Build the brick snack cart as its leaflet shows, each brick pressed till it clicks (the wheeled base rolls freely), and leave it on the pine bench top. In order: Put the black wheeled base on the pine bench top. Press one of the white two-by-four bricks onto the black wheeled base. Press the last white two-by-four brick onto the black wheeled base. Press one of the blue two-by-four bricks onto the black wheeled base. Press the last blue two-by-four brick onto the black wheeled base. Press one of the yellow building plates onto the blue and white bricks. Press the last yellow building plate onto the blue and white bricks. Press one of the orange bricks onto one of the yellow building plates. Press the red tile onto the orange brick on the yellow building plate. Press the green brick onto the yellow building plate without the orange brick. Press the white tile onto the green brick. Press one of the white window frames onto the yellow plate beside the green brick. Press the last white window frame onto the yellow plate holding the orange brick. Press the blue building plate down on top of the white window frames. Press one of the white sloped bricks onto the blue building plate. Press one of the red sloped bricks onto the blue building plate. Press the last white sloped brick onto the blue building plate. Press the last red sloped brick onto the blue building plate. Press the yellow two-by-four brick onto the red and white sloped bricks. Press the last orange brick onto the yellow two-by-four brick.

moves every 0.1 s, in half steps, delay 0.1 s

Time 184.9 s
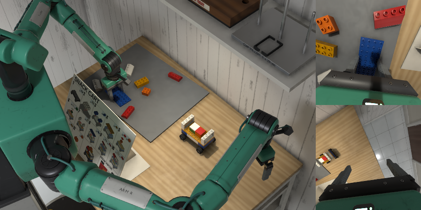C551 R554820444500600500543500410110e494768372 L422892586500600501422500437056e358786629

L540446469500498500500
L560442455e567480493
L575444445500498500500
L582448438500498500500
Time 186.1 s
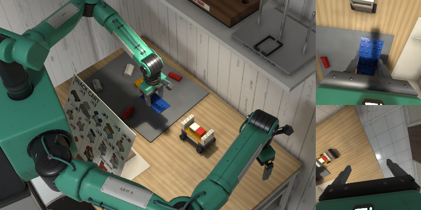C551 R554820444500600500543500410110e494768372 L469866552499600501425500434056e405779614

L585474435
L588476435
L585480435500498500500e572504424
L586482432501496497500e573502414
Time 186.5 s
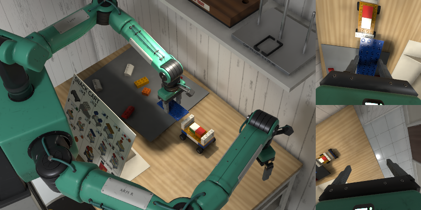C551 R554820443500600500543500410110e494769372 L489861538499600500426499433056e421779600

L585488430501496497500e567508410
L581496432e562514406
L572504444499498498500
L558512461
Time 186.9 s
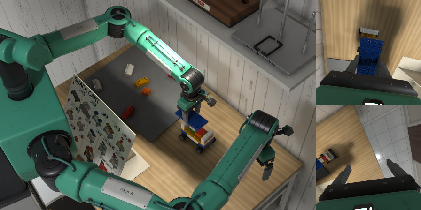C551 R554820443500600500543500410110e494768372 L507860523499600500428499431056e436780582

L530526484
L508534498
L498530505
L496522505
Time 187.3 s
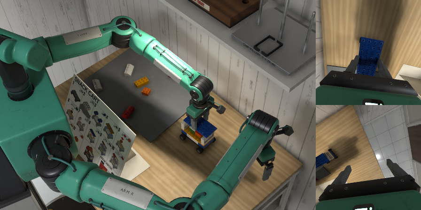C551 R554820444500600500543500410110e494768372 L513866520500600500428500430056e440786572

L497514502
L498506501
hold
hold
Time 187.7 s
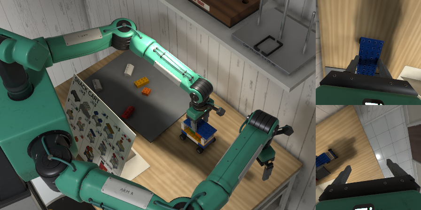C551 R554820443500600500543500410110e494768372 L514868520500600500428500430056e440787572

L497500502
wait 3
L497496502
hold
hold
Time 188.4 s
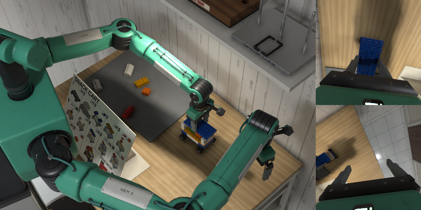C551 R554820443500600500543500410110e494768372 L513868520500600500428500430056e440787572

hold
L497500502
hold
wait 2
L490498510
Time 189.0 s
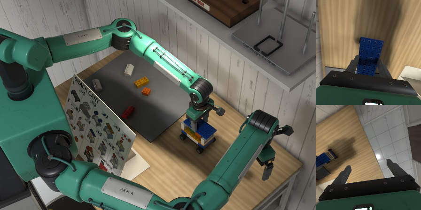C551 R554820443500600500543500410110e494768372 L513869520500600500428500430056e440787572

L482498517500498500500
L484500516
hold
L497502499
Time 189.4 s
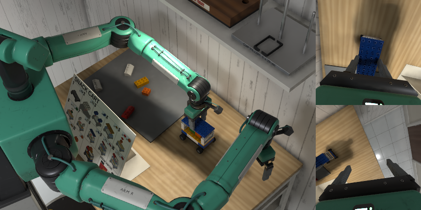C551 R554820444500600500543500410110e494768372 L511869523500600500429500430056e439787575

L498504497
L497506499
L497508502
L497506502
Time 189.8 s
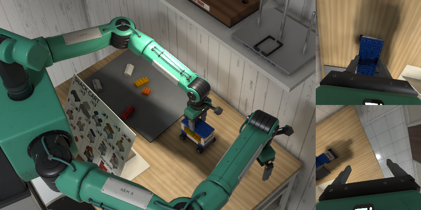C551 R554820443500600500543500410110e494768372 L511870522500600500429500430056e439788575

hold
hold
hold
L497500499500500500507
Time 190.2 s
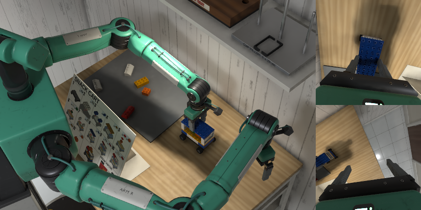C551 R554820443500600500543500410110e494768372 L511871522500600500429500430056e439788575

L497500499500498500500
L497500499500500500500
L496500500500504500500
L496500500500502500500
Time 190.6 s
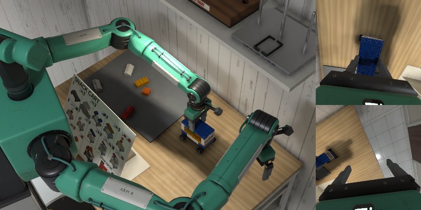C551 R554820443500600500543500410110e494768372 L511871522500600501429500430057e439788574

L496502500e503498494
L496506500
L496510500
L496514500
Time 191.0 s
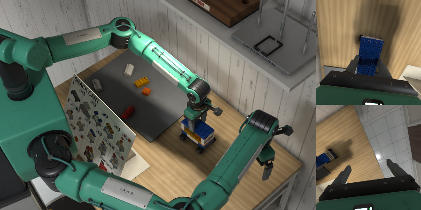C551 R554820443500600500543500410110e494768372 L511871522500600501428500430057e439788574

L496520500
L497524502
L497528502
L498528501
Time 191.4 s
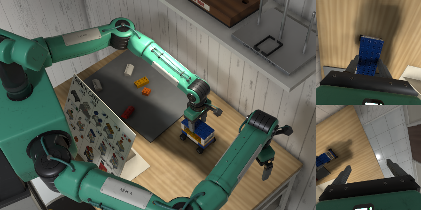C551 R553820443500600500543500410110e494768372 L511872522500600501428500430057e439788574

L497532502
hold
hold
L493516504501500502490
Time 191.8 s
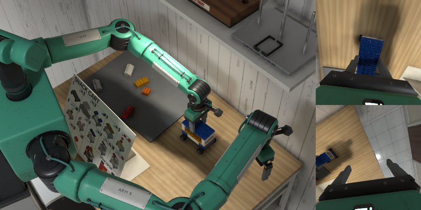C551 R553820443500600500543500410110e494768372 L512872521500600500428500430057e439789573

L493502504
L497500502
L497500502500500500515
L495500503500500500507
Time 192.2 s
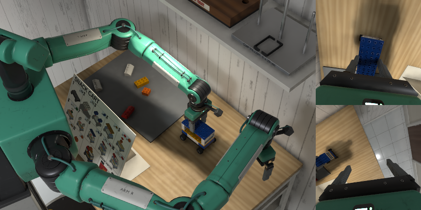C551 R554820444500600500543500410110e494768372 L512872522499600500428500430057e439789574

hold
hold
hold
hold
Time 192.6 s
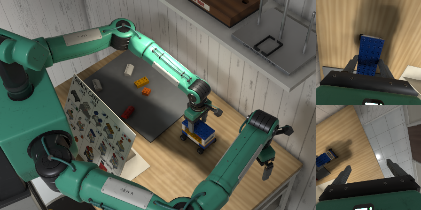C551 R554820444500600500543500410110e494768372 L511872522499600500428500430064e439789574

hold
L497488502
L495480503
L485472515500496500500
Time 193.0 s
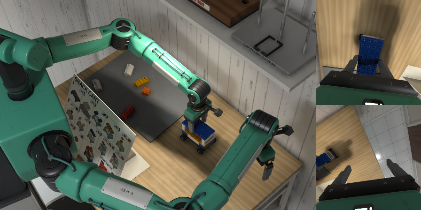C551 R554820443500600500543500410110e494768372 L511871522499600500428500430064e439788574

L473470533500494500503e484478537
L457474558499492498500e469474560
L444482577500490500497
L438486589500486500500
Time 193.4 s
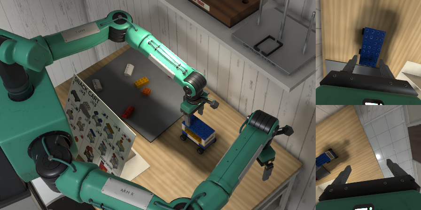C551 R554820443500600500543500410110e494768372 L505865531500600500432500427067e432782587

L435490593500486500500
L431494591500486500500e434490575
L427498586501486502500e431484570
L427502586501486502500e430488564
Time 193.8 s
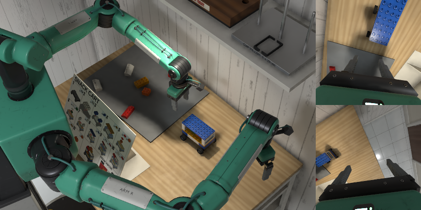C551 R554820444500600500543500410110e494768372 L491864550500600500440501420063e417779604

L430506589498486501500e427500559
Re504502507 L430510592498486501500e420502558
L430512592500486500500e422504550
L428512593501486502500e421500546
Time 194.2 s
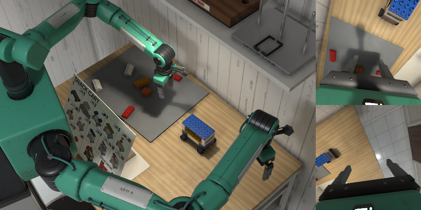C551 R554820443500600500543500410110e494768372 L478865566500600500447500415063e404778614

Re504500507 L430508589500486500500
L430512589500484500500e413504537
Re504494507 L433512590500484500500e414508531
L430518589501486502500e421506526
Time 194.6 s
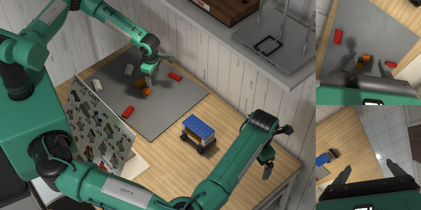C551 R554820444500600500543500410110e494767372 L463867585500600500457500410063e385778624

L435514589501486502500e425504521
L437512588500486500500e425500517
L430518589500486500500
L431518586500486500500
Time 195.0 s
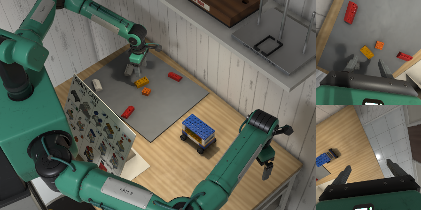C551 R554820444500600500543500410110e494769372 L449871604500600500467500406063e367779628

L433522581500486500500
L445526565500490500500
L456532552503492501500
L476532527
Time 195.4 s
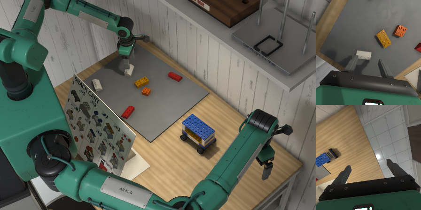C551 R554820444500600500543500410110e494768372 L434877622500600499476499403063e350781630

L491530509e513506499
L499522498500500500500
L501512497
hold
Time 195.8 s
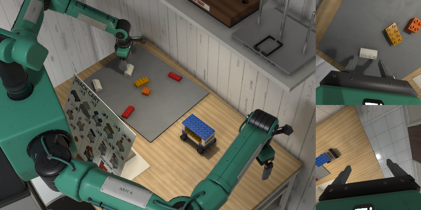C551 R554820444500600500543500410110e494768372 L432883625499600500477500403063e352782630

hold
hold
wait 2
L501498497
hold
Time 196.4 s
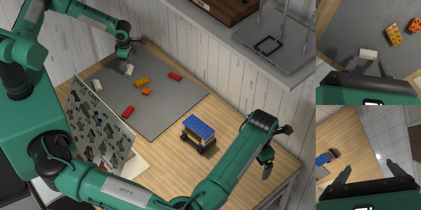C551 R554820444500600500543500410110e494768372 L432884625499600500478500403063e352782630

hold
hold
L500510500
L502522499
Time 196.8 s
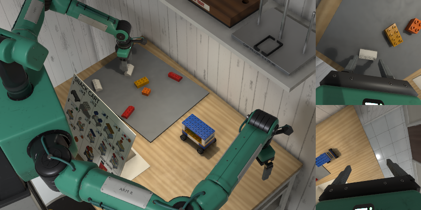C551 R554820444500600500543500410110e494768372 L433884625499600500478500403063e352782630

L499526498
L499524498
L497516499
L497508499
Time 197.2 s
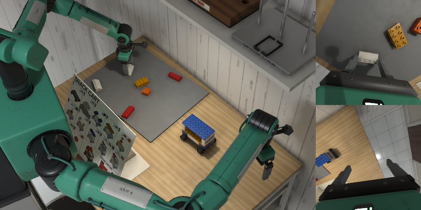C551 R554820444500600500543500410110e494768372 L433889625499600500477500403063e354784629

hold
hold
L499498498500500500460
L499498498500500500460
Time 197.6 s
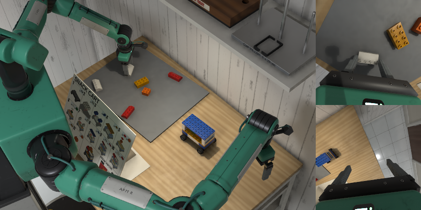C551 R554820444500600500543500410110e494768372 L433890625499600500478500403063e355785629

L497498499500500500460
L498498501500500500490
L498498501500500500490
L499498498500500500490
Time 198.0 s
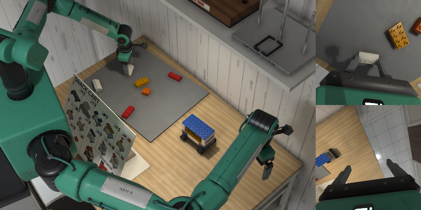C551 R554820444500600500543500410110e494768372 L433890625499600500478500403056e355785629

hold
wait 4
L505478488499506498500
L515458473499516498500
L530448451500528500500e525482500
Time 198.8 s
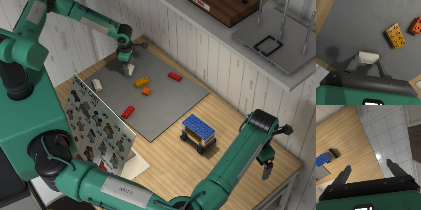C551 R554820444500600500543500410110e494768372 L434887623500600500474500403056e354784629

L546450434501538502500e545482498
L556456423501546502500e559490495
L557460418500550500500e570488491
L557462413499552498500
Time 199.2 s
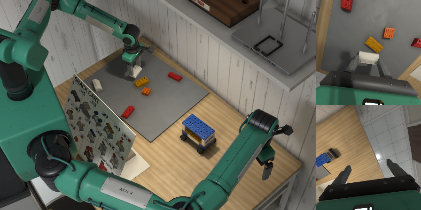C551 R554820444500600500543500410110e494769372 L444878609499600500447500415056e362781629

L553466414500552500500
L554466413500554500500
L560466414500554500500
L560468414499552498500e585488471
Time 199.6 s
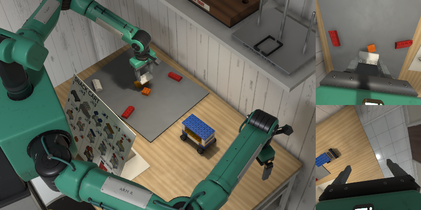C551 R554820444500600500543500410110e494768372 L459869589500600501416500446056e381779625

L557470413499552498500
L557468413500554500500
L561468409500554500500
L561474407500554500500e589492451
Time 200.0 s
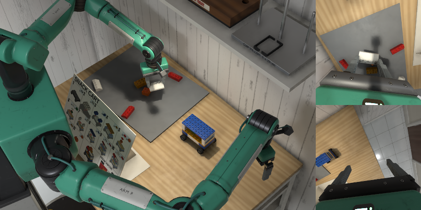C551 R554820444500600500543500410110e494769372 L472863570500600501401500483056e398776618

L557478409499554498500e585492446
L556480412499554498500
L557480413499554498500
L557478413500554500500
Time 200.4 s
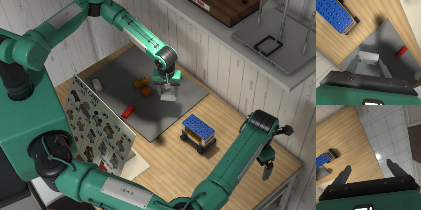C551 R554820443500600500543500410110e494768372 L485859551500600500403500524056e415775606

L559476412500554500500e573498430
L559482412499554498500e568500425
L555490414499552498500e564506421
L546500426499546498500
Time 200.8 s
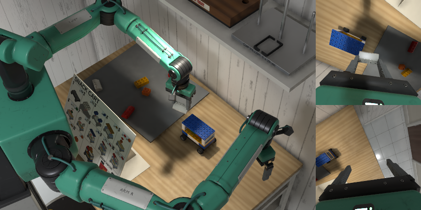C551 R554820443500600500543500410110e494768372 L497856535500600500417500556056e427775595

L535510444499536498500
L518524470499520498500
L504530491
L497528502
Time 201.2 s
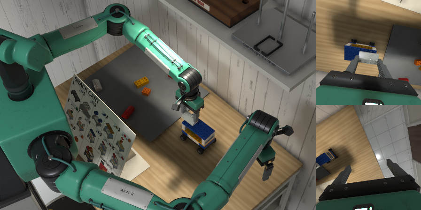C551 R554820443500600500543500410110e494768372 L504859524500600500431500573056e435778583

L497518502
L498510501
L498506501
hold
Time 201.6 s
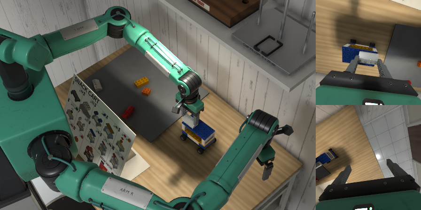C551 R554820443500600500543500410110e494768372 L504863525500600500431500572056e435781583

hold
hold
L497498502
L497498502
L495498503
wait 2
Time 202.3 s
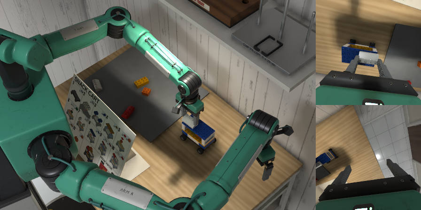C551 R554820443500600500543500410110e494768372 L503864525500600500431500572056e435782583

hold
L498500501
hold
L497500499
hold
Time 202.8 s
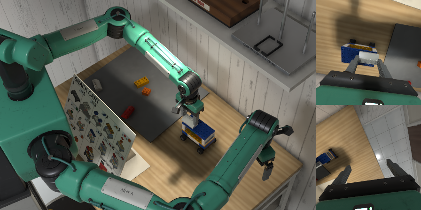C551 R554820443500600500543500410110e494768372 L504864525500600500431500572056e435782583

hold
L497498502500502500500
hold
hold
L498500501
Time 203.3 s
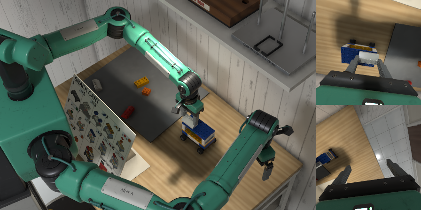C551 R554820443500600500543500410110e494768372 L503864525500600500432500573056e435782583

hold
hold
hold
L497502499
L498504497
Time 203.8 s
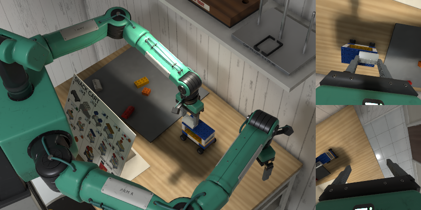C551 R554820443500600500543500410110e494768372 L504864525500600500432500573056e435782583

L498506497502498499500
L497506499
L497506502500500500500
L496506505
